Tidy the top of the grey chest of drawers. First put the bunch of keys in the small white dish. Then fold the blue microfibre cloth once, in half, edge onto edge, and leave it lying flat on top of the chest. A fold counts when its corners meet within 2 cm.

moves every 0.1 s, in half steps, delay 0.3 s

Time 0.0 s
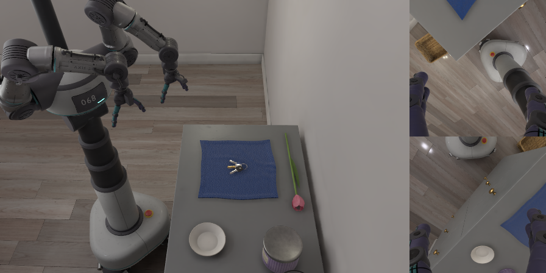C546 R434681448500600500574500567083t500450596i508549597m492549597e381624439 L463699494500600500426500433083t500550596i508451597m492451597e422618494

hold
L516502491499506498500t500496500i500504500m500504500
L540508478498514496500t500493500i500507500m500507500
L565514464500520496500t500490500i500510500m500510500
L582516453499526494500t500489500i500511500m500511500
L590516447499530492500t500491500i500511500m500511500
L593518448498532490500t500493500i500511500m500511500
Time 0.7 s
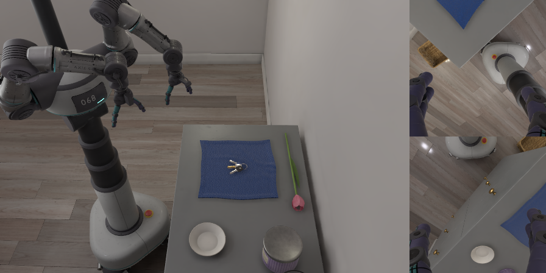C546 R434681448500600500574500567083t500450596i508549597m492549597e381624439 L471700489502600500420501440074t500543596i508458597m492458597e429620492

L593518448498532490500t500495500i500511500m500511500
L593518448499530492500t500495500i500511500m500511500
L593518448499530492500t500494500i500512500m500512500
L593518448498530490500t500493500i500512500m500512500
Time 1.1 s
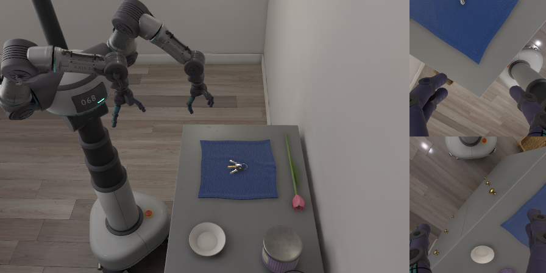C546 R434681448500600500574500567083t500450596i508549597m492549597e381624439 L491704478508600497409506460052t500534596i508471597m492471597e444628488

L590516447498530490500t500492500i500512500m500512500
L586516448499530492500t500492500i500506500m500506500
L576514455497526493500t500490500i500505500m500505500
L561510466498520495500t500489500
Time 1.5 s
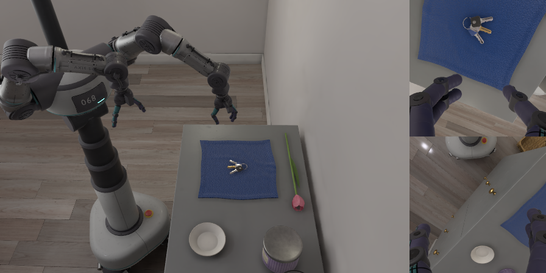C546 R434681448500600500574500567083t500450596i508549597m492549597e381624439 L511708467512599494402511481031t500526597i508484597m492484597e458642486

L539504478498512495500t500496499i500504499m500504499
L517500490498506496500t500487495i500511496m500511496
Lt500497500i500500499m500500499
Lt500494499i500502499m500502499
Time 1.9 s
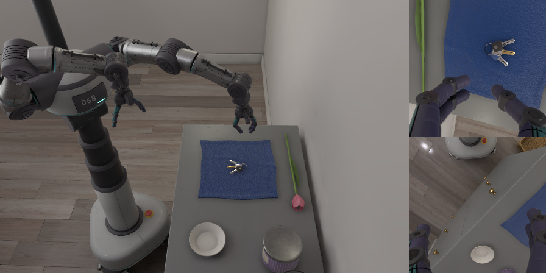C546 R434681448500600500574500567083t500450596i508549597m492549597e381624439 L524711460515599492401515496016t500516596i508489597m492489597e468660487

Lt500502502i500495502m500495502
hold
Li500497501m500497501
L499496498
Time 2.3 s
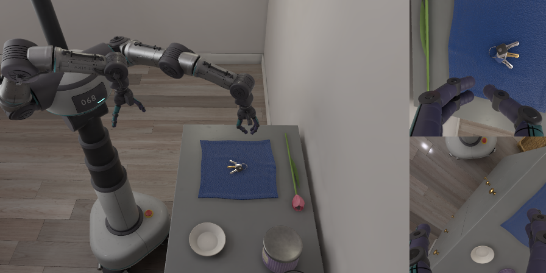C546 R434681448500600500574500567083t500450596i508549597m492549597e381624439 L524711459515598491401515497008t500511595i508491596m492491596e468661487

hold
hold
hold
R498502501 L498502501
R498512501e500512500 L500512500e499512498
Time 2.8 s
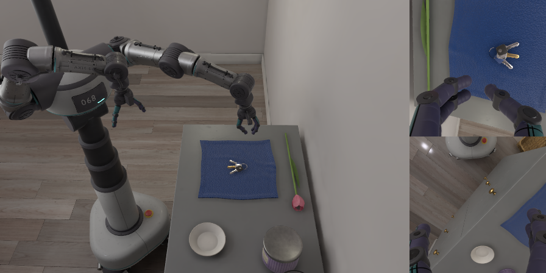C546 R434681448500600500574500567083t500450596i508549597m492549597e381624439 L524711459516598491401515497012t500512596i508489597m492489597e468661487

R500526500e500530500 L500528500e499530498
R500542500e500542500 L500542500e500542500
R500552500e502544499 L500550500e500546500
R498550501e502542499 L501550502e500544500
R500542500e500540500 L500544500e500542500
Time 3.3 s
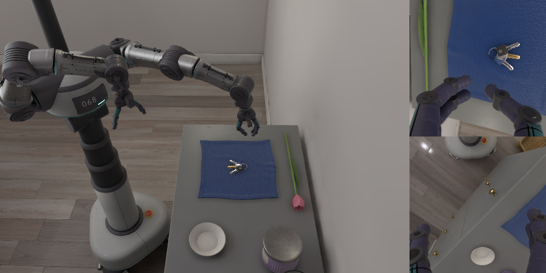C546 R434685448500600500574500567083t500450596i508549597m492549597e381630438 L524715459515598491401515497012t500512596i508489597m492489597e468666487

R500538500e500540500 L500538500e500540500
R500538500e500540500 L498536501e500538500
R498538501e498540501 L498538501e500538500
R498540501e500542500 L500540500e500542500
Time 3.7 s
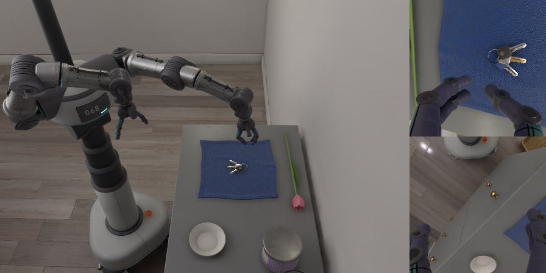C546 R434695448500600500574500567083t500450596i508549597m492549597e381639438 L524726459516598491401515497012t500512596i508489597m492489597e468676487

R500540500e500542500 L500540500e500542500
R500536500e498540501 L500536500e500540500
R500524500e496536502 L500524500e498532501
hold
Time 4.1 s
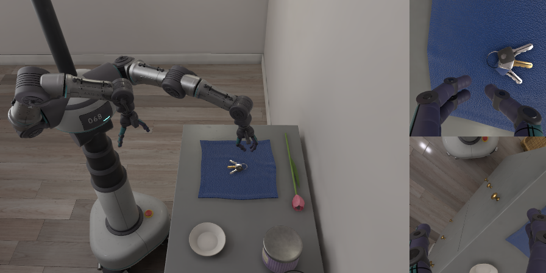C546 R434704448500600500574500567083t500450596i508549597m492549597e381648438 L524734459515598491401515497012t500512596i508489597m492489597e468685487

hold
hold
hold
hold
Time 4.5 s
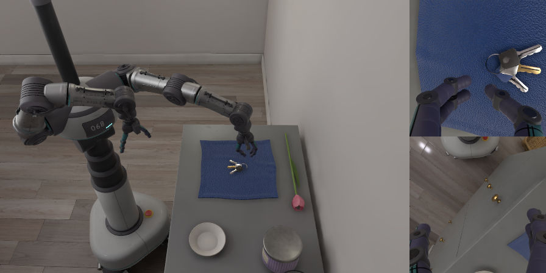C546 R434708448500600500574500567083t500450596i508549597m492549597e380652439 L524738459516598491401515497012t500512596i508489597m492489597e468689487

L498510496502508499500
L498520490504516498500
L497526484505522496500
L498530481505524496500
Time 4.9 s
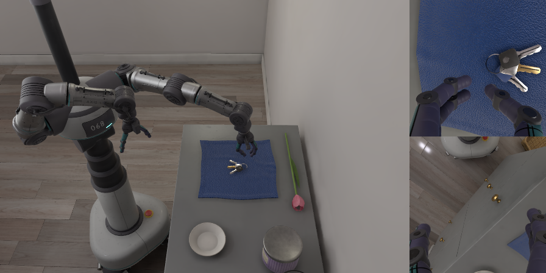C546 R434708448500600500574500567083t500450596i508549597m492549597e381652439 L524740458516598491401516501012t500512596i508489597m492489597e468689487

L498534486503520497500
L499536492502512499500
L500528496
L500520500
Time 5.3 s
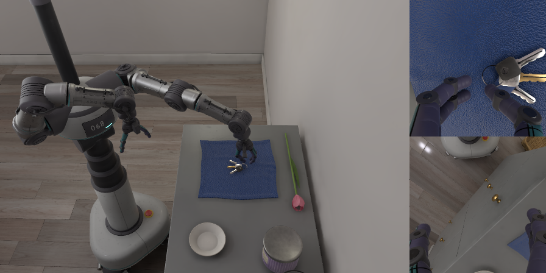C546 R434708448500600500574500567083t500450596i508549597m492549597e381652439 L524746455517598492403518515012t500512596i508489597m492489597e469696486

hold
hold
L500502500
hold
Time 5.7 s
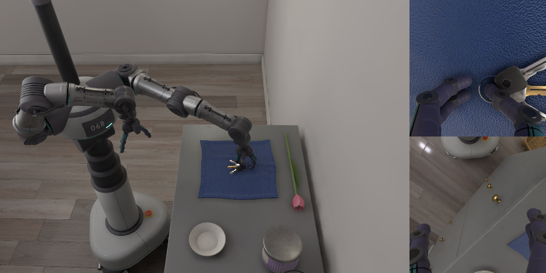C546 R434708448500600500574500567083t500450596i508549597m492549597e381652439 L524750455517598492403518517011t500511596i508489597m492489597e470702487

hold
Lt500499500i500502500m500502500
L500502500t500496500i500505500m500505500
L500504500
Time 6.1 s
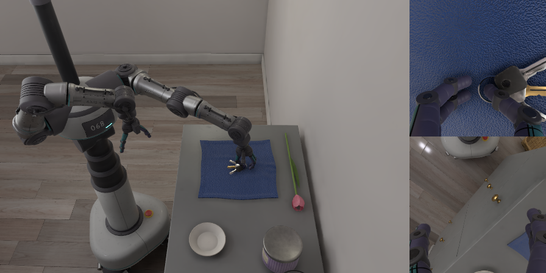C546 R434708448500600500574500567083t500450596i508549597m492549597e381652439 L524750455516598492403518517011t500511596i508489597m492489597e470703487

Lt500496500i500505500m500505500
Lt500496501i500505500m500505500
Li500505500m500505500
Lt500496501i500506500m500506500
Lt500501500i500501499m500507499
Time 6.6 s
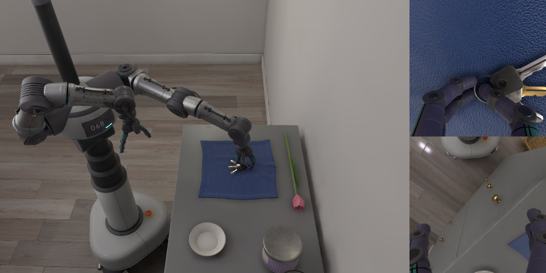C546 R434708448500600500574500567083t500450596i508549597m492549597e381652439 L524750455516598492403518517001t500506596i508494597m492494597e470703487

Lm500508499
Lt500490495i500509496m500510495
Lt500482490i500515493m500515491
Lt500477485i500518490m500519487
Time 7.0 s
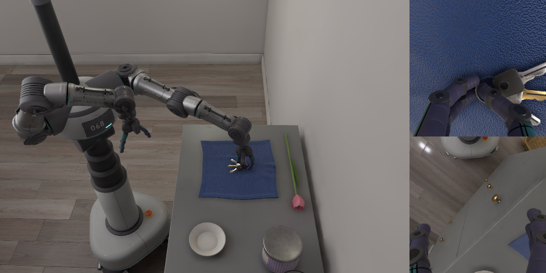C546 R434708448500600500574500567083t500450596i508549597m492549597e381652439 L524750455517598492403518517000t500506596i508496597m492496599e470703487

L500502500t500479486m500518488
hold
hold
hold
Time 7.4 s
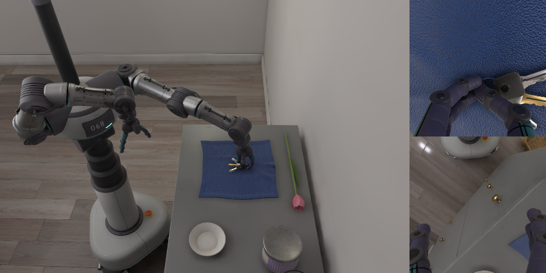C546 R434708448500600500574500567083t500450596i508549597m492549597e381652439 L524750455517598492403518517000t500503595i508498597m492497597e470703487

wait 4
L500488500e497474493
L498474501
L496460500
L493454499
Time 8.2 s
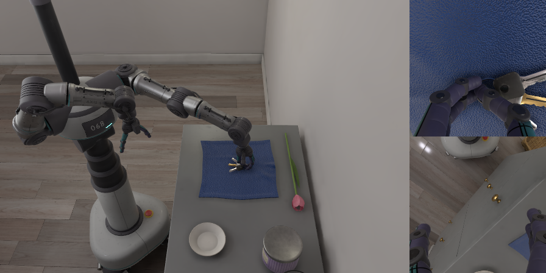C546 R434708448500600500574500567083t500450596i508549597m492549597e381652439 L524750455517598492403518517000t500503595i508498597m492497597e469701487

L492460497
L493472499
hold
L498496501
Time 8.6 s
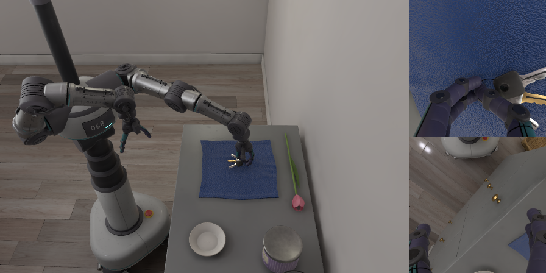C546 R434708448500600500574500567083t500450596i508549597m492549597e381652439 L523742454517598492403518517000t500503595i508498597m492497597e468692485

hold
L500498500
hold
hold
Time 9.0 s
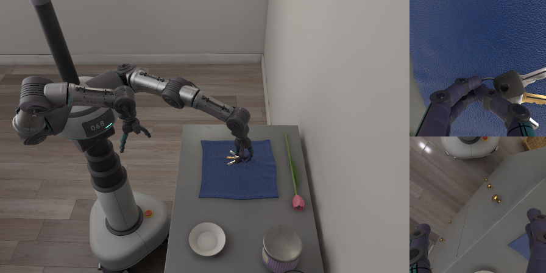C546 R434708448500600500574500567083t500450596i508549597m492549597e381652439 L522740454517598492403518517000t500503595i508498597m492497597e467690485

R494500496 L490494478489492500500
R484500489 L479488457477482503500
R474500481 L470482439469476503500
R466498473 L466478430464472503500
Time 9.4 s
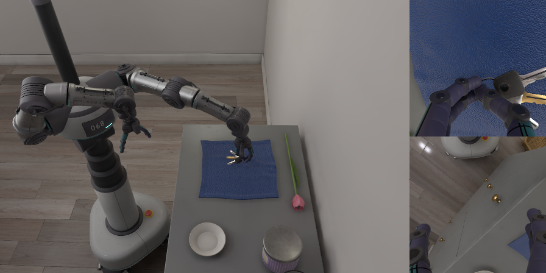C546 R434708448500600500574500567083t500450596i508549597m492549597e380652438 L522739453517598489403518514000t500503595i508498597m492497597e467690485

R459498468 L464480424462468504500
R453500464 L464484424461468506500
R452500460 L465490426461468506500
R452500462 L466494428460468505500
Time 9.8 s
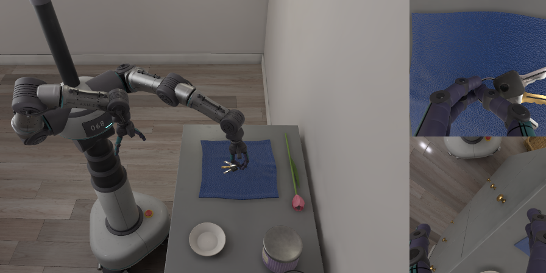C546 R428708443500600500574500567083t500450596i508549597m492549597e374650435 L516736440518594471402517493000t500503595i508498597m492497597e462683481

R457498467 L466496428460468505500
R463500471 L466500428460470505500
R472500477 L465502426460470505500
R483500486 L466504423462468504500
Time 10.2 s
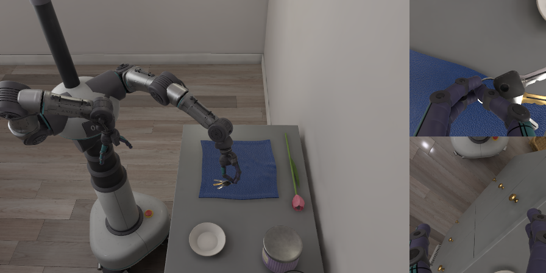C546 R418708435500600500574500567083t500450596i508549597m492549597e364649430 L509734423524583450406507466000t500503595i508498597m492497597e457680477

R490500493 L463510418467470504500
L463516416471476504500
R500498500 L468514429477484503500
L475512450486490502500
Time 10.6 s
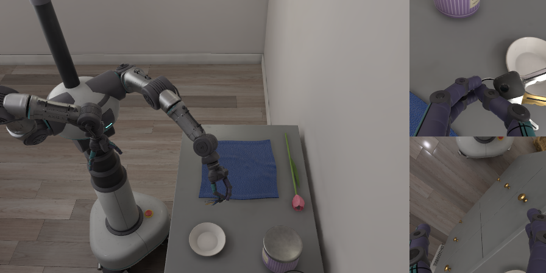C546 R413709431500600500574500567083t500450596i508549597m492549597e359649428 L502734407535568436417492445000t500503595i508498597m492497597e451685471

L486506473
L494502492
L499500498497500499500
L500498500
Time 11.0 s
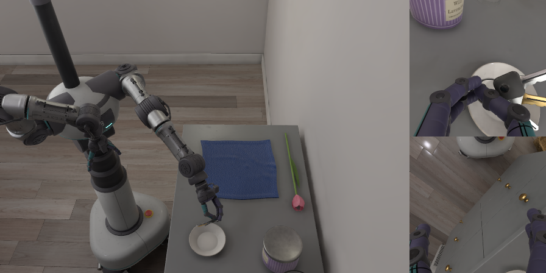C546 R413708430500600500574500567083t500450596i508549597m492549597e359649428 L495737393541559431423482438000t500503595i508498597m492497597e446697466

L501498502500500500500
hold
hold
hold
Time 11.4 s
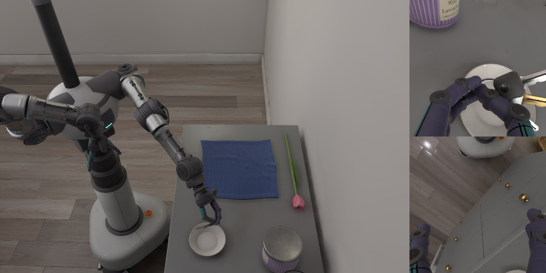C546 R413708430500600500574500567083t500450596i508549597m492549597e359649428 L495737393542558430423481439000t500503595i508498597m492497597e446697466

hold
L497508497497500499500
L492516492497502497500
L492524492497502497500
L495528494497502497500
